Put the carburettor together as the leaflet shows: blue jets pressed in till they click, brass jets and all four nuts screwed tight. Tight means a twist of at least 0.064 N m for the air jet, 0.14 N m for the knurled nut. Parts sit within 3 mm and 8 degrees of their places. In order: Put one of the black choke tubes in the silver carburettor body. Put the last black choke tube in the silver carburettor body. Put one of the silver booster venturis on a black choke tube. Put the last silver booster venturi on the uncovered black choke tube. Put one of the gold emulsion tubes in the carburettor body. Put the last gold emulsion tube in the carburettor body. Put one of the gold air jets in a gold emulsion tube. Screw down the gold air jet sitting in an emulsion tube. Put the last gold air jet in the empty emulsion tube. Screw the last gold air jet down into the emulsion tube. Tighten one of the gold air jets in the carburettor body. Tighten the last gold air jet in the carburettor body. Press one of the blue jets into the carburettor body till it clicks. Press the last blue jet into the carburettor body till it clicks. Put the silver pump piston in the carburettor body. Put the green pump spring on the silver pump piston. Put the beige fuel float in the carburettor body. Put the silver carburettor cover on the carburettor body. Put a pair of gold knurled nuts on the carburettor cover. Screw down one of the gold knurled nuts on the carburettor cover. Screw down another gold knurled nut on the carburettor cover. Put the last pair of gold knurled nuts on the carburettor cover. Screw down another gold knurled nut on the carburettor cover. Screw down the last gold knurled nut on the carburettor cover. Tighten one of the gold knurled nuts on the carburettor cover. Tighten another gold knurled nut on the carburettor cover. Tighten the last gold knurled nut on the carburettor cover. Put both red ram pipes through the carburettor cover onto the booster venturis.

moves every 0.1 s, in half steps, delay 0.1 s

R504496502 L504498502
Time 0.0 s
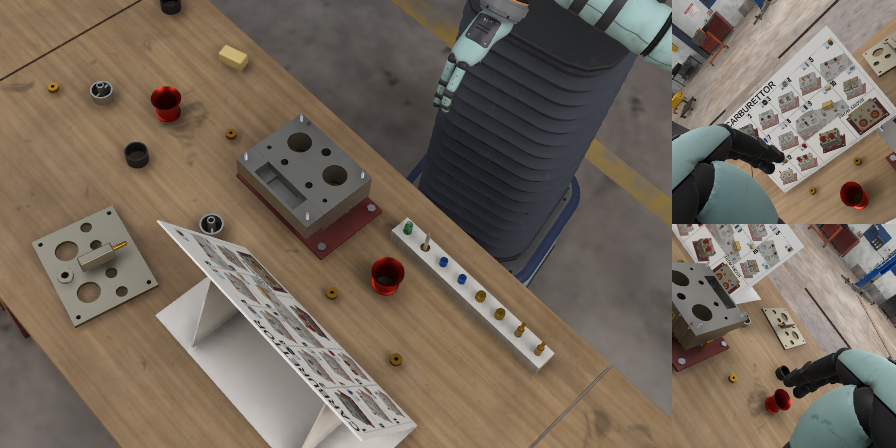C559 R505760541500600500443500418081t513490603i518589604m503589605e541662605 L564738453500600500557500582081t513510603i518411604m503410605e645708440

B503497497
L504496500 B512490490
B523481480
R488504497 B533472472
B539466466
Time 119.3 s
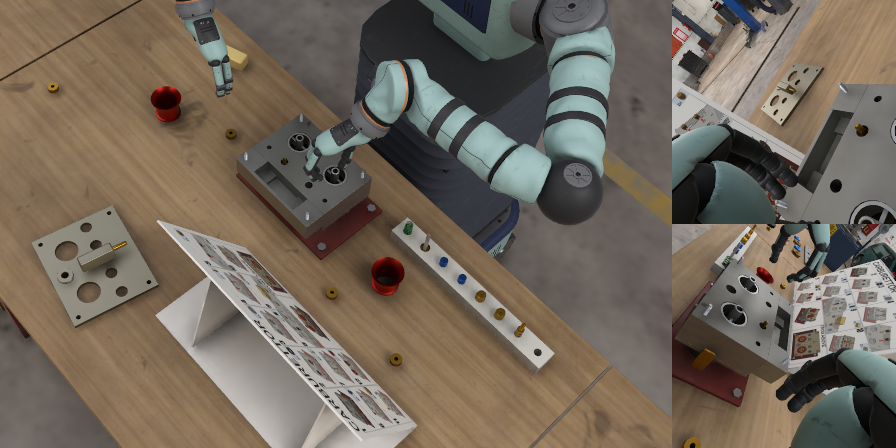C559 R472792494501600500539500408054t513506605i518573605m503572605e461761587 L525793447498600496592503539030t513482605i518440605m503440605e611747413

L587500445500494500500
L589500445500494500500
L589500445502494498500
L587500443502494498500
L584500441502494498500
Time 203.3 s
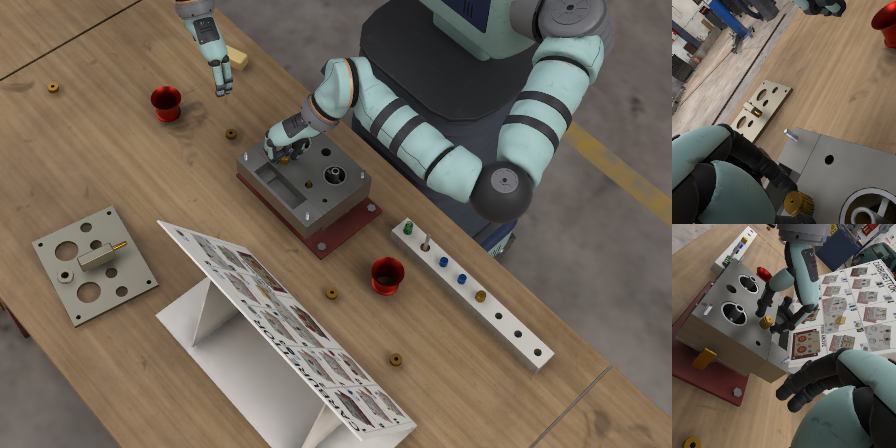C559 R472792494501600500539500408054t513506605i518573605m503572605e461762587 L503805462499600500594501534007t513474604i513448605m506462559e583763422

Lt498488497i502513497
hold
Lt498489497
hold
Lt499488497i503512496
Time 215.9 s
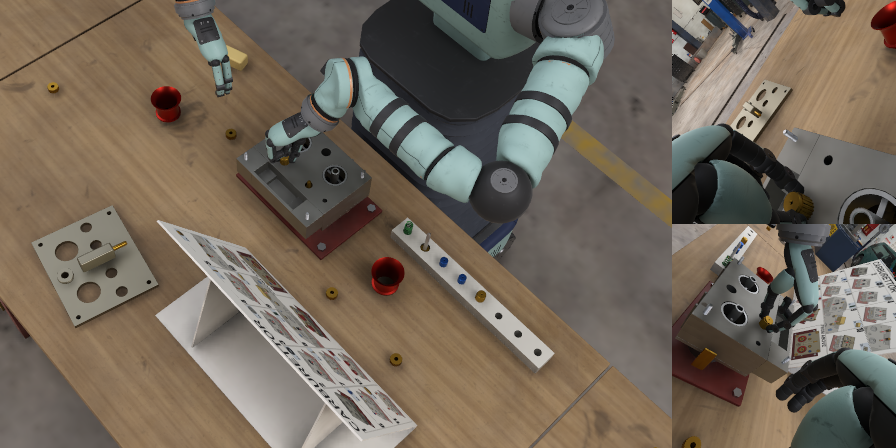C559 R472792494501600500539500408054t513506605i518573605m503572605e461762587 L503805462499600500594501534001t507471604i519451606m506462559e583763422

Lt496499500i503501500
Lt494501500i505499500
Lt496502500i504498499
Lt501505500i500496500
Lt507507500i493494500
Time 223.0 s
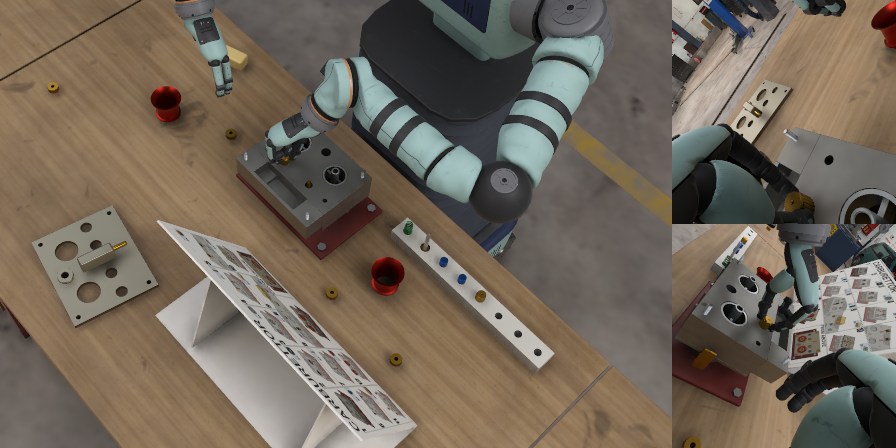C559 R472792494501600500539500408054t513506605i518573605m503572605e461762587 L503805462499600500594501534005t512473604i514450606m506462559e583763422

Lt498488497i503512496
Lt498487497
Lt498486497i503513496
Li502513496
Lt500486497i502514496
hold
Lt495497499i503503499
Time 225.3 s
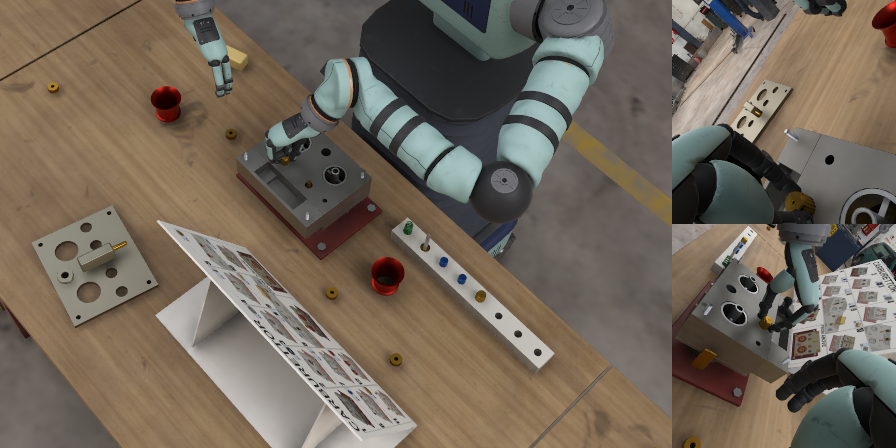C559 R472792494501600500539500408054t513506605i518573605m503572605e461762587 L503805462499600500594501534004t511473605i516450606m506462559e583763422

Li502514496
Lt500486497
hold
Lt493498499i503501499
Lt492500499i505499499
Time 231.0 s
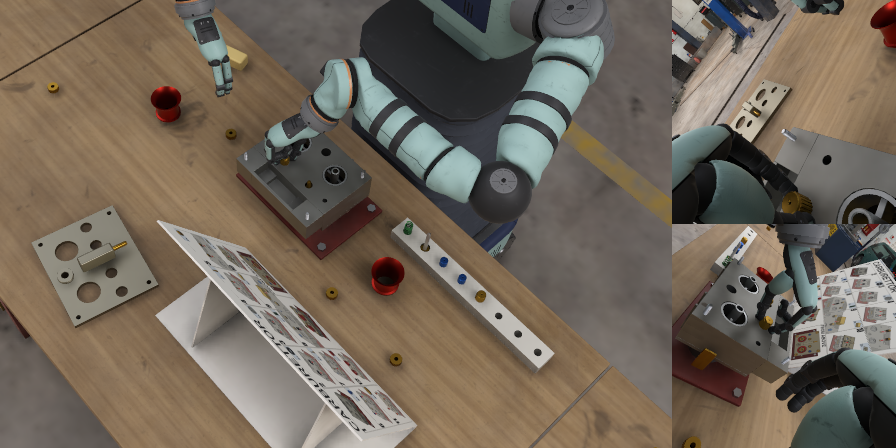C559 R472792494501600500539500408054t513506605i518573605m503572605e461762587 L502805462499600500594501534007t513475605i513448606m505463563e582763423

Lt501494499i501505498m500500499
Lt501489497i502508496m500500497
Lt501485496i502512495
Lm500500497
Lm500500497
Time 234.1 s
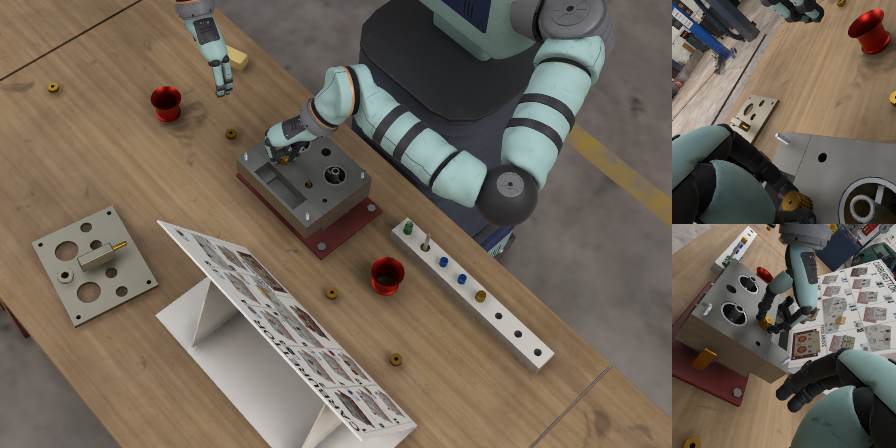C559 R472792494501600500539500408054t513506605i518573605m503572605e461762586 L503805462499600500599501516005t515474604i513450605m505463553e586764421

L502500502502532500500
L504500502500530500500
L502500502500530500500
L502502502500532500500t498488497m500499499
L504500500500532500500
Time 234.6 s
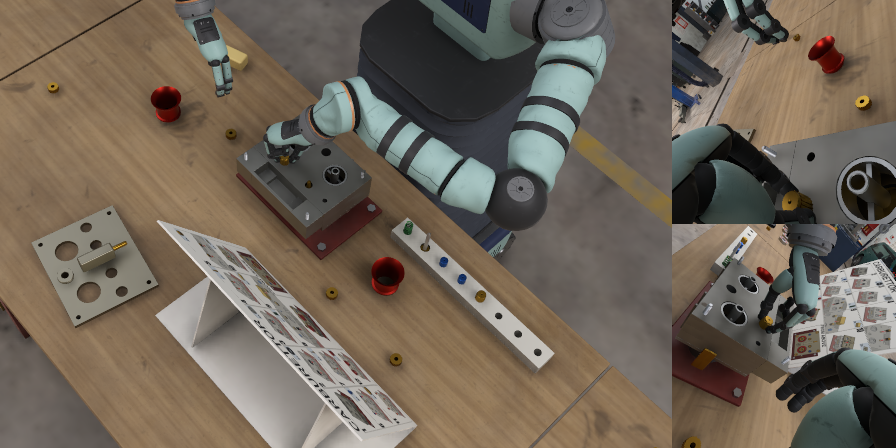C559 R472792494501600500539500408054t513506605i518573605m503572605e461762587 L502805462499600500599501487004t515473604i513450605m505463553e589764420

L504500500500532498500
L502500500500530498500
L502500502500530500500
L502500502500532500500t496490496
L502500502500532500500
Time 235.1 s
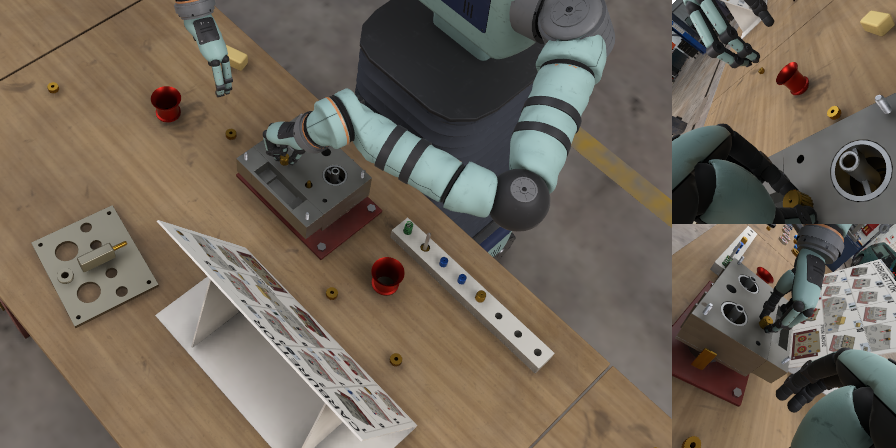C559 R472792494501600500539500408054t513506605i518573605m503572605e461762587 L503805462499600500591500459004t516472605i513450605m505462552e589764420

L502500500500532500500
L504500500500532500500
L504500502500528500500t494490497
L502500502500516500500
hold
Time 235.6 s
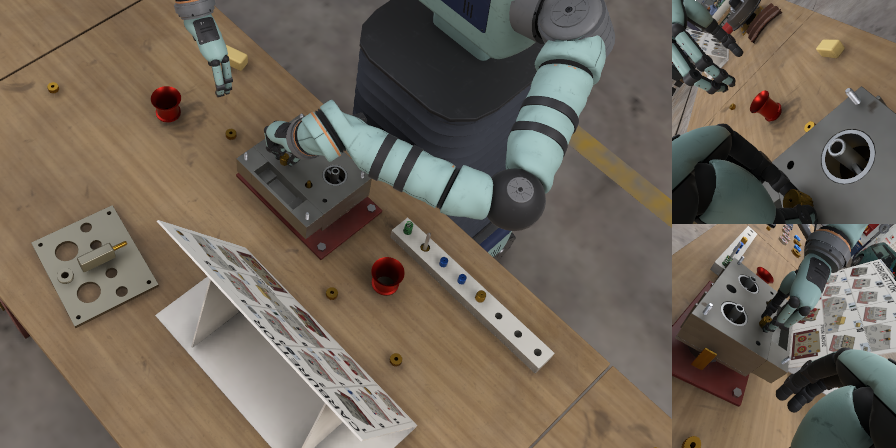C559 R472792494501600500539500408054t513506605i518573605m503572605e461762587 L502805462499600500577501436004t516472604i513450605m505462552e587765421

L504496500500500500500
hold
L502498502
Lt493490496
hold
L502498500500500500500t494491497i502512496
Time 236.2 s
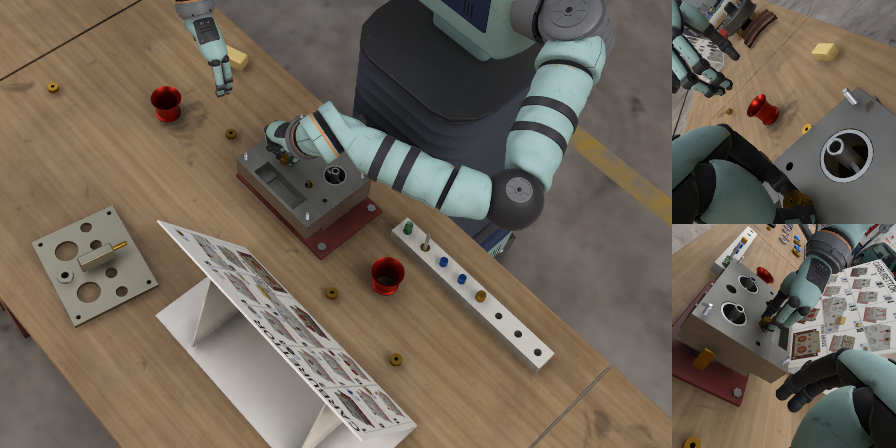C559 R472792494501600500539500408054t513506605i518573605m503572605e461762587 L502805462499600500577501437005t516473604i513450605m505462552e587765421

Lt497496499i501505498
Lt500500501i500499500
Lt500501500
Lt500502500i500498500
Lt500502500i500498500
Lt500503500i500497500
hold
Lt499502500i499497500
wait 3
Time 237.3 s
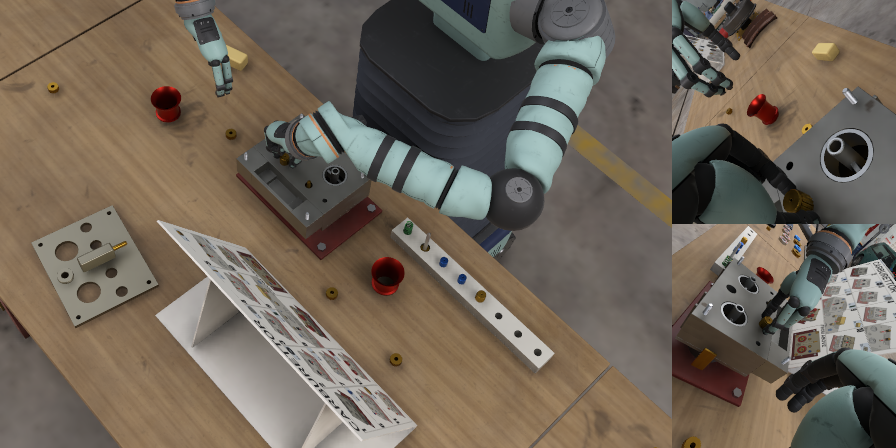C559 R472792494501600500539500408054t513506605i518573605m503572605e461762587 L502805462499600500577501436011t516477604i512445605m505462552e587765421

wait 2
Lt500501499
hold
Lt500500499
Lt500499500
hold
Li500500501
hold
Li500501500
L502498502
L502496502
hold
Lt499500501i500499500m500500502
Lt498500501m500503504
Lt497500500m500500505
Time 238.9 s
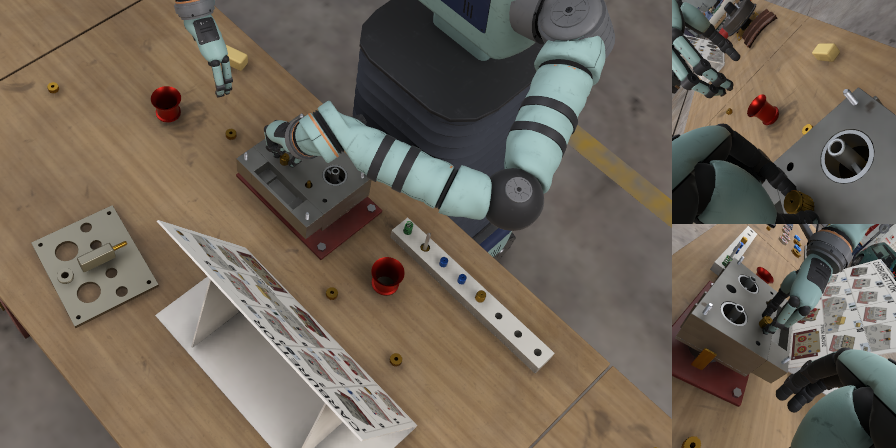C559 R472792494501600500539500408054t513506605i518573605m503572605e461762587 L502805462499600500577501436010t516476604i513445605m505462553e587765421

L502496500m500502504
Lm500500505
Lm500500504
Lm500499504
L504498500m500500502
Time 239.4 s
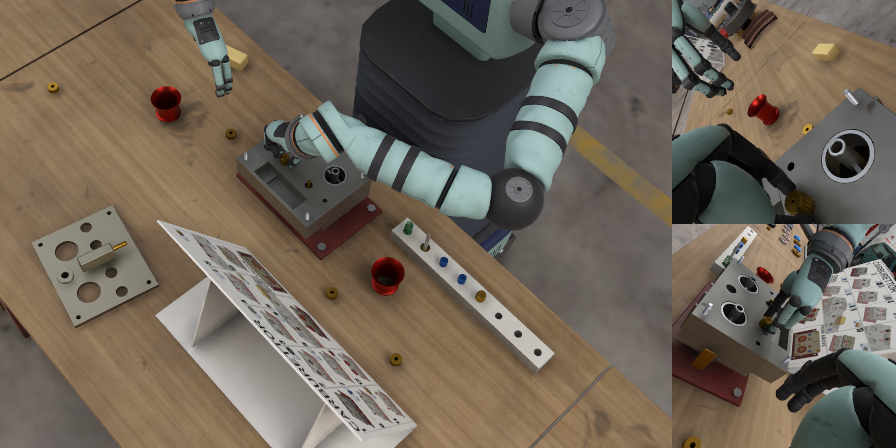C559 R472792494501600500539500408054t513506605i518573605m503572605e461762587 L502805462499600500577501436010t513476604i513444605m505464560e587764421

Lm500500502
L504496500
hold
hold
hold
L502498502500482500500
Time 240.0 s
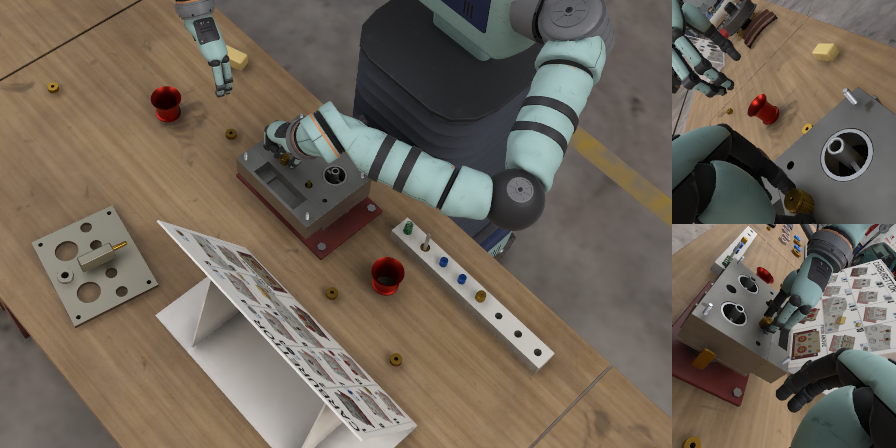C559 R472792494501600500539500408054t513506605i518573605m503572605e461762587 L503805462499600500577501436010t513476604i513444605m505464562e588764421

L502498502500456500500
L502498502500442500500
L502496502500440500500
L502496502500440500500
L502498502500438502500
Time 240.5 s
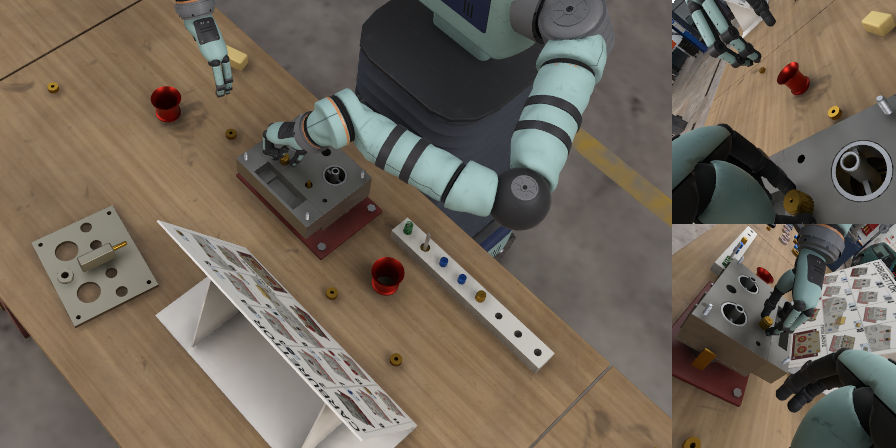C559 R472792494501600500539500408054t513506605i518573605m503572605e461762587 L503805462500600500597500476010t513476604i513444605m505464562e588761420

L500496502500438502500
L502496502500440500500
L502498502500440500500
L502498502500458500500
L502496500500482500500
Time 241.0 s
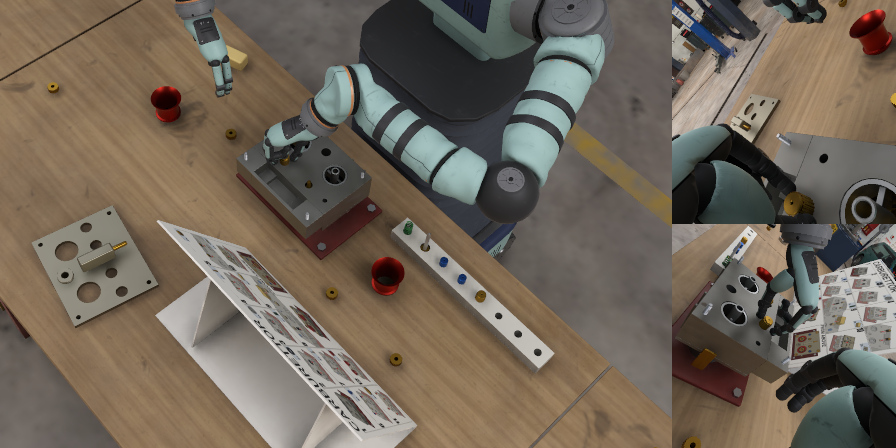C559 R472792494501600500539500408054t513506605i518573605m503572605e461762586 L502805462499600500595501531010t513476604i513444605m505464562e582760422

hold
hold
L502498502
hold
hold
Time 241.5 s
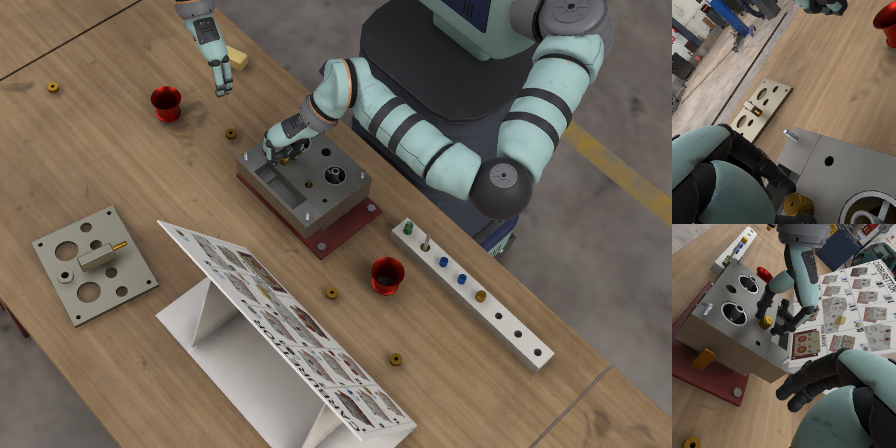C559 R472792494501600500539500408054t513506605i518573605m503572605e461762587 L502805463499600500594501535010t513476604i513444605m505464562e582760422

Li500502500
Lt499496500i500505500
Li500505500
Li501506500
Lt500502500i501506500
Lt500499500i500504500
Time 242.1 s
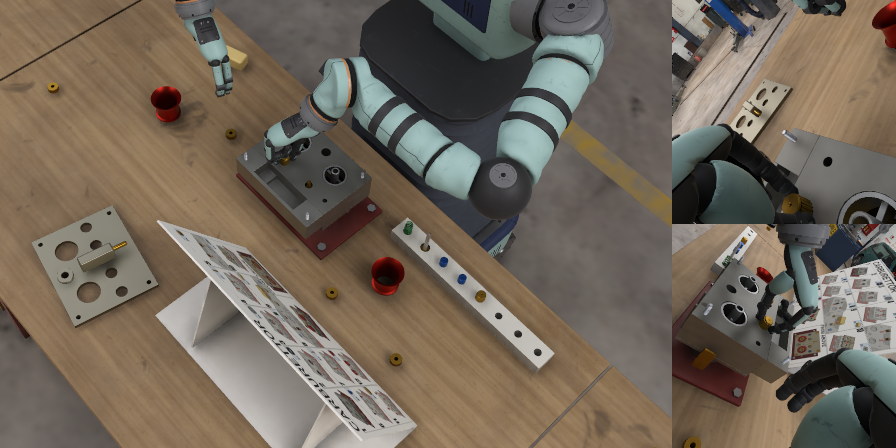C559 R472792494501600500539500408054t513506605i518573605m503572605e461762587 L502805463499600500594501535006t513475605i513449606m505464562e582760422

Lt501494499i501506498m500500499
L504500500t501489497i502509496m500500497
Lt501486496i502512495
Lm500500497
L502500502t501487496m500500497
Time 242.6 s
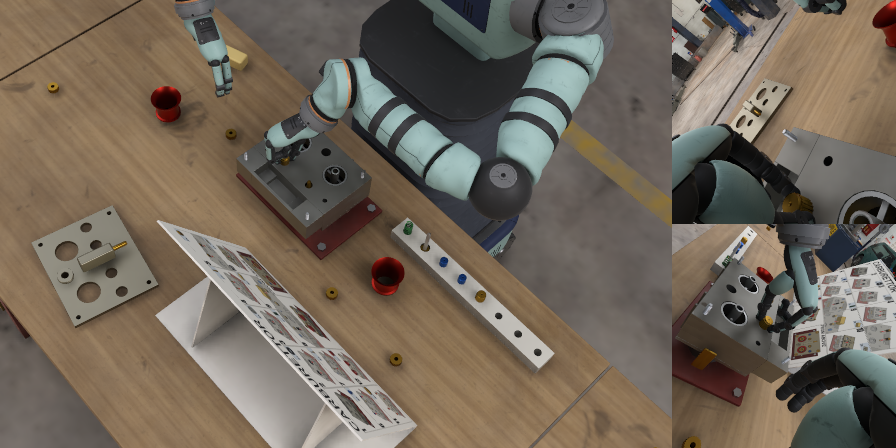C559 R472792494501600500539500408054t513506605i518573605m503572605e461762587 L502805462499600500594501535004t513474604i513451605m505464559e582760422

hold
Lm500500497
hold
hold
Lm500500498
hold
hold
Lm500499498
L502500500
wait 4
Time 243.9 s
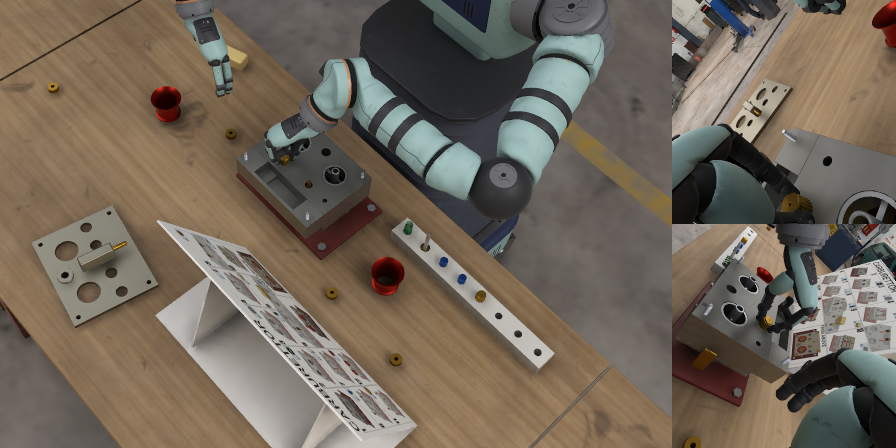C559 R472792494501600500539500408054t513506605i518573605m503572605e461762586 L502805463499600500594501535004t513474604i513451605m506462553e582760422

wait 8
L502500500500502500500
L502500500500510500500
L504500500500518500500
L504500500500522500500
L502500502500522500500
L502500502500522500500
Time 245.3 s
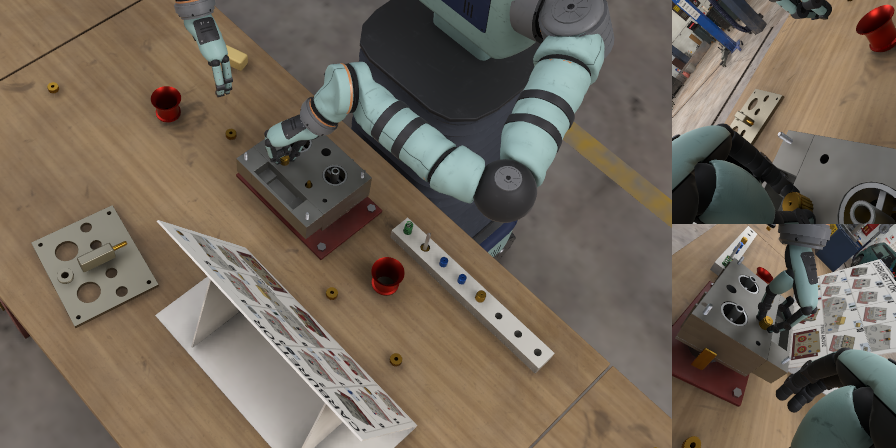C559 R472792494501600500539500408054t513506605i518573605m503572605e461762586 L502805462499600500598501522004t514474604i513451605m506462553e584761421

L502500502500522500500
L502500502500522500500
L502500502500522500500t497487496i502513495
L502500502500520500500
L504500502500514500500
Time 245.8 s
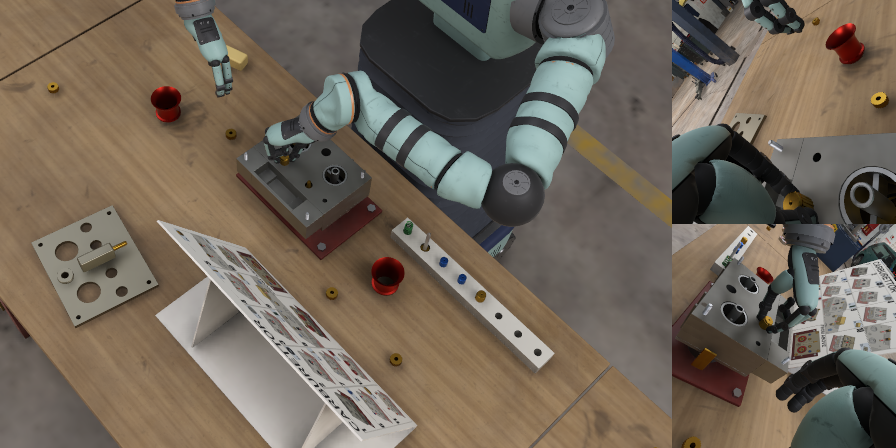C559 R472792494501600500539500408054t513506605i518573605m503572605e461762587 L502805462499600499600501502004t516474604i513451605m506462553e587761420

L504500502500510500500
L502500500500508500500
L502500500500508500500t495488496
L504500498500508500500
L504500500502508500500
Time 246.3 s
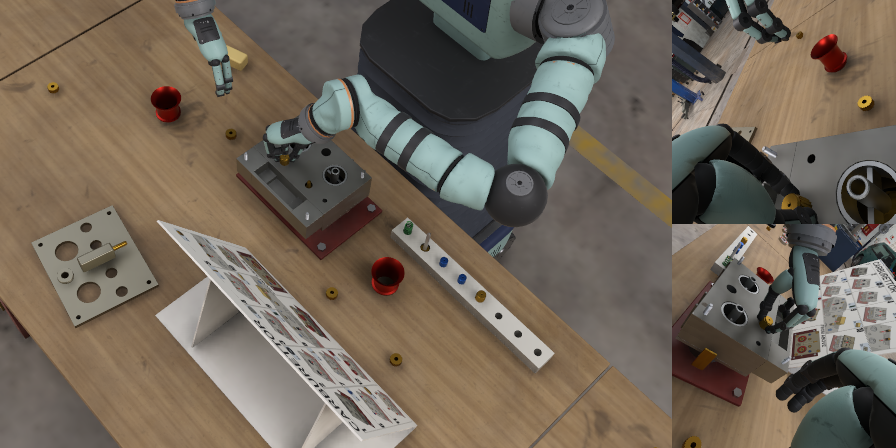C559 R472792494501600500539500408054t513506605i518573605m503572605e461762587 L502805463499600499600501493004t515473604i513451605m506462553e588761420

L502502500500508500500
L502500498500508500500
L504500500500506500500
L502500500500506500500
L502500500500508500500
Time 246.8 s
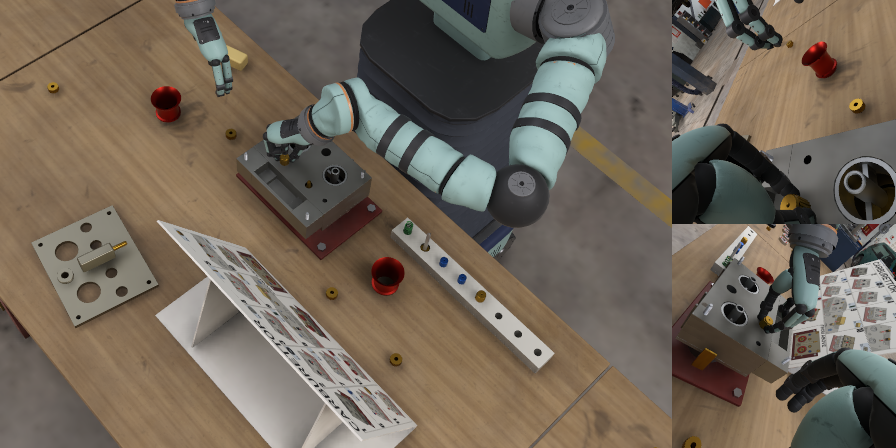C559 R472792494501600500539500408054t513506605i518573605m503572605e461762586 L502805463499600500599501487004t515473604i513451605m506462553e588761420

L504500500500508500500
L504502498500508500500
L502500500500508500500
L502500502500508500500
L502500500500508500500
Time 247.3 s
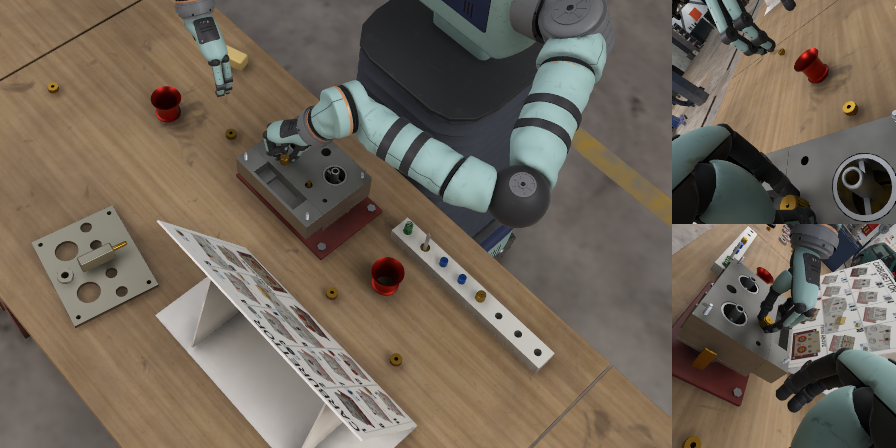C559 R472792494501600500539500408054t513506605i518573605m503572605e461762586 L502805463499600500598501480003t515473604i513452605m506462553e588761420

L502500500500508500500
L502502500500508500500t494489496
L504500500500508500500
L504500500500506500500
L502498500500500500500
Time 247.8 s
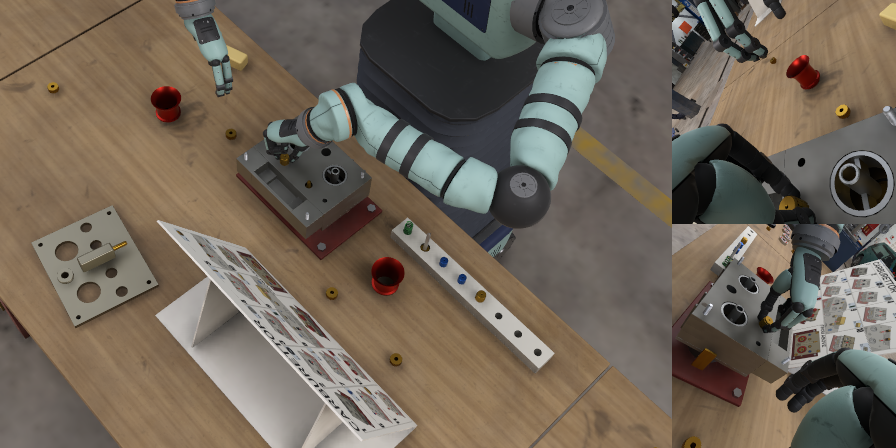C559 R472792494501600500539500408054t513506605i518573605m503572605e461762586 L503805463499600500596501473003t514473604i513452605m506462553e589761419

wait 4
Lt496491497i502510496
Lt498497499i501504499
Lt500501500i500499500
Lt500501500i500499500
Lt499502500i499498500
Lt499502500i499498500
Lt499503500i500497500
Li500497500
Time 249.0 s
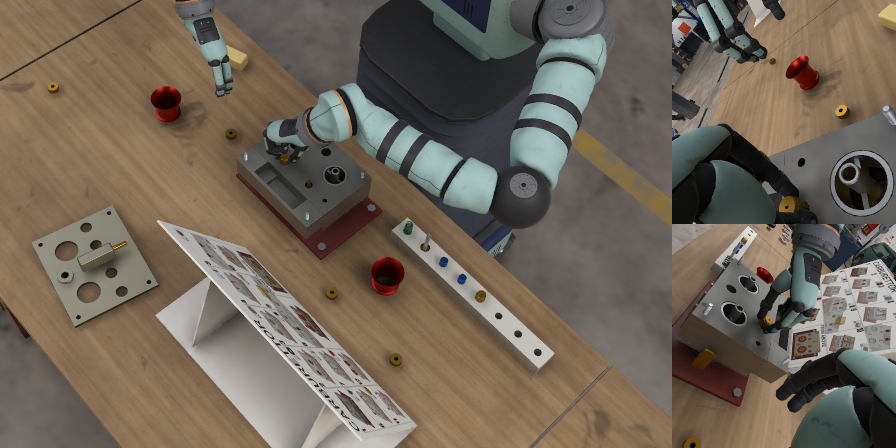C559 R472792494501600500539500408054t513506605i518573605m503572605e461762586 L503805463499600500596501474007t515476604i513449605m506462553e589761419

Li500497500
hold
Li499498500
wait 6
L502496500
L500494498i500500501
L502492496t499500500i500499500m500500502
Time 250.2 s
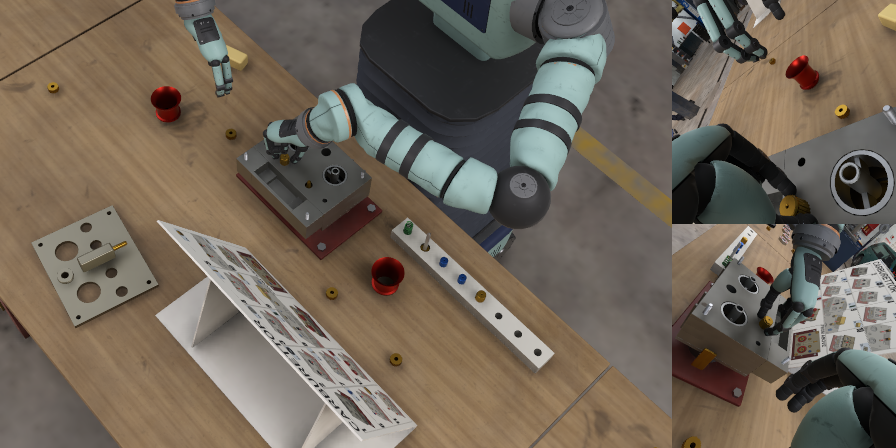C559 R472792494501600500539500408054t513506605i518573605m503572605e461762587 L502805463499600500596501474011t514477604i513446605m506462553e588761419

L504494498t499499500m500501504
hold
Lm500501506
hold
Lm500500504
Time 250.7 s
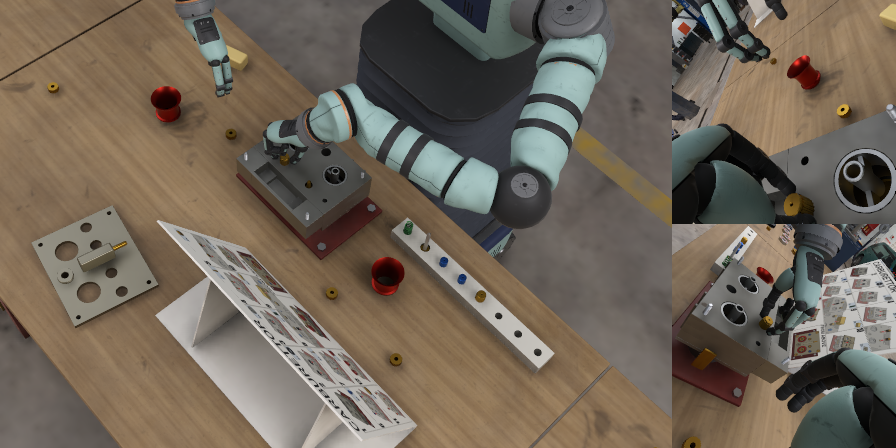C559 R472792494501600500539500408054t513506605i518573605m503572605e461762587 L502805462499600500596501474009t513476604i513445605m506464559e589761419

Lt499498500i500502500m500499503
Lt499496500i500504500
hold
Lt500501500i500504500
Li500504500
Li500503500
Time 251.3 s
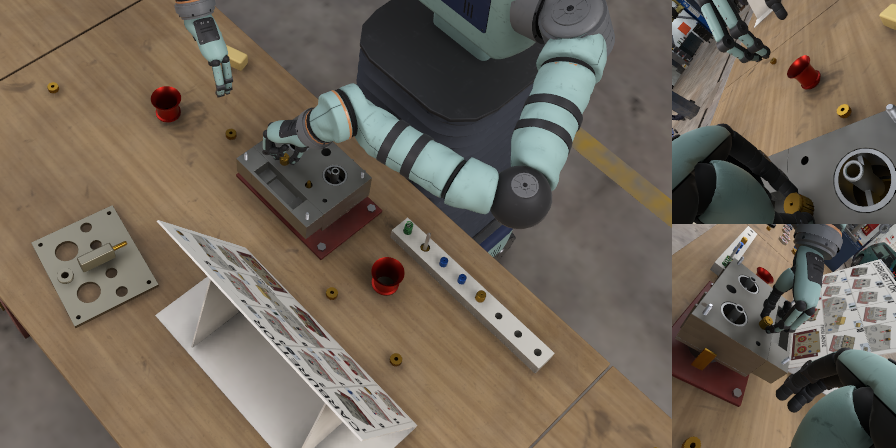C559 R472792494501600500539500408054t513506605i518573605m503572605e461762587 L502805462499600500596501474007t513476604i513449606m506463562e589761419

Lt501491498i501506498m500500499
Lt502483495i503514494m500500497
Lt502478492i503519491
L504496500m500500497
Li500518491m500500497
Lt503480493i495514493
Lt503481493i494511495m500500497
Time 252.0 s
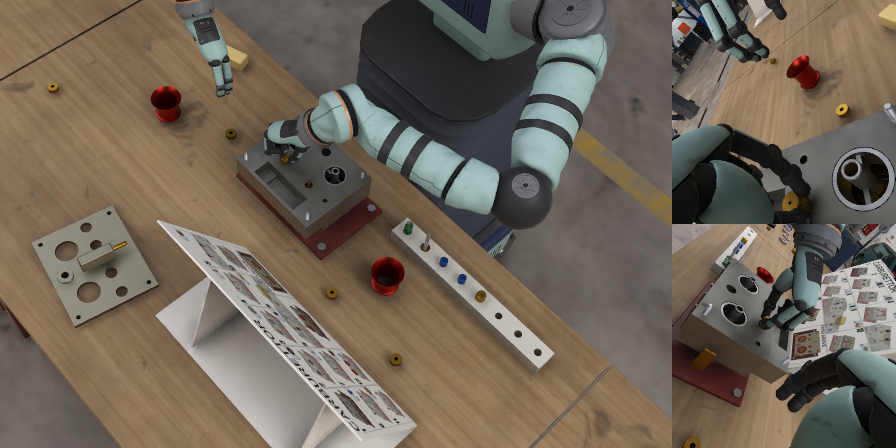C559 R472792494501600500539500408054t513506605i518573605m503572605e461762587 L503805463499600500596501474000t511471603i522456603m506463558e589761419

Li497513494
Lt506481493i501515493m500500498
Lm500500498
hold
hold
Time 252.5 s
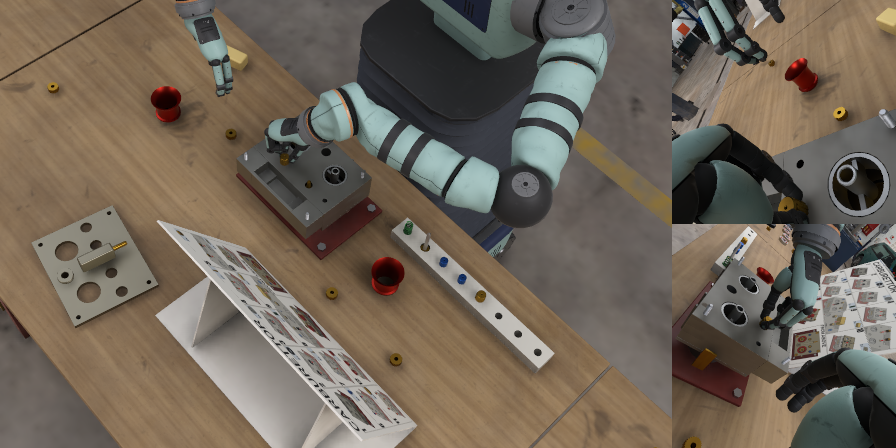C559 R472792495501600500539500408054t513506605i518573605m503572605e461762586 L503805464499600501596501473001t511472604i514453604m506463555e589761419

Lt502480492m500499498
hold
L501496494498502500500t498481492
L501496494498506500500
L501496494500506500500
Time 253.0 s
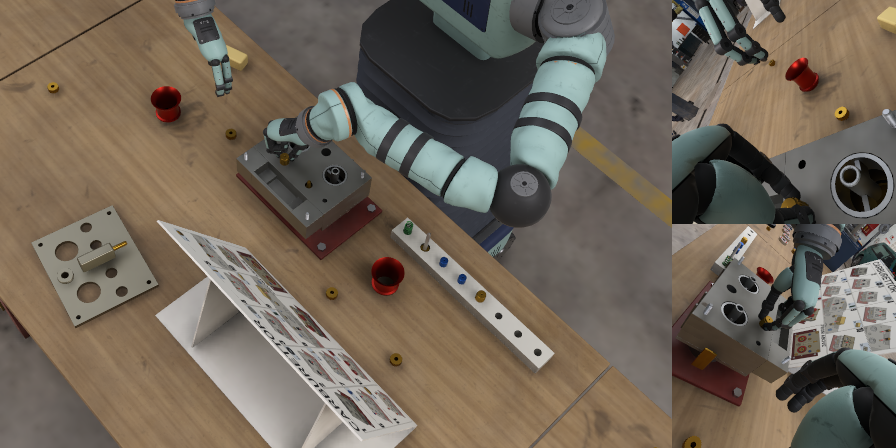C559 R472792494501600500539500408054t513506605i518573605m503572605e461762586 L503805464499600500596501472002t515472604i514453604m506462553e588761419

L501496492500506500500
L501496494498506502500
L501496494498506502500t496481493i503517492
L501496494500508500500
L501496494500508500500
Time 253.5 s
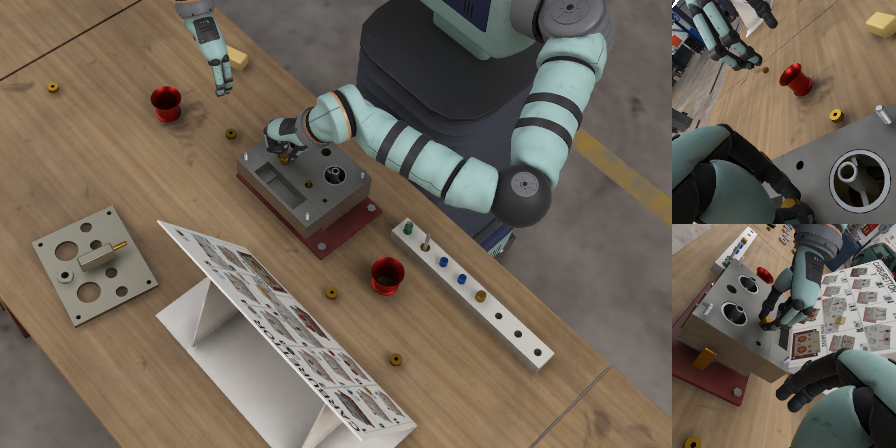C559 R472792494501600500539500408054t513506605i518573605m503572605e461762586 L503805463499600500594501466002t515472604i514453604m506462553e589761419

L501496494500506500500
L501496492500506500500
L501496494498506500500
L501496494498506500500
L501498494500508502500
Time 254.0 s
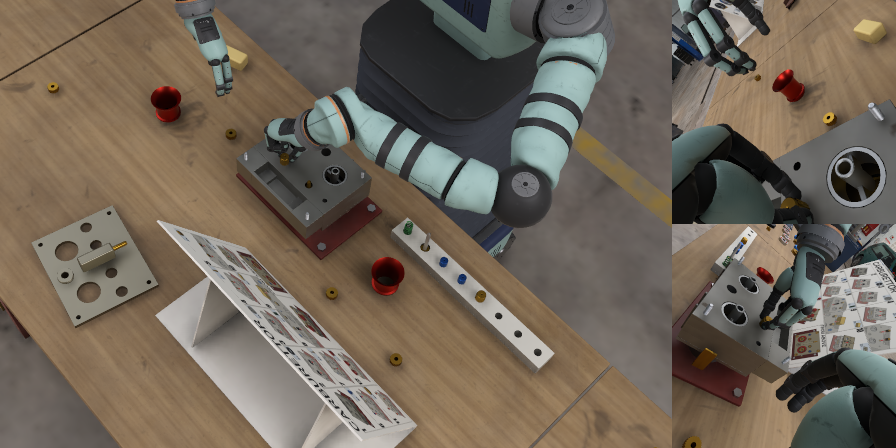C559 R472792495501600500539500408054t513506605i518573605m503572605e461762586 L503805464500600500592500460002t513472604i515453604m506462553e589761419

L501498494500508502500
L501498494498506500500t497481492
L499498494498506500500
L499496494500506500500
L501496494500508500500
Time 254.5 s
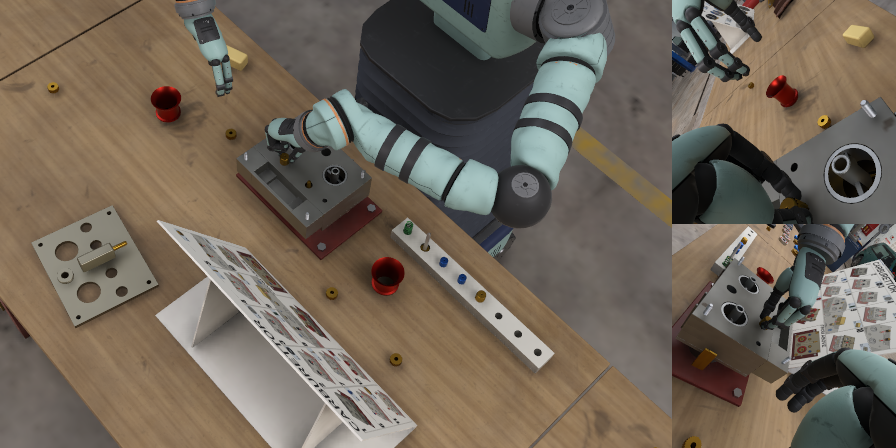C559 R472792494501600500539500408054t513506605i518573605m503572605e461762586 L503805464499600500589501454002t513472604i515453604m506462553e589761419

L499498494500508500500
L499498494498506500500
L501496494498504500500
L499496494500504500500
hold
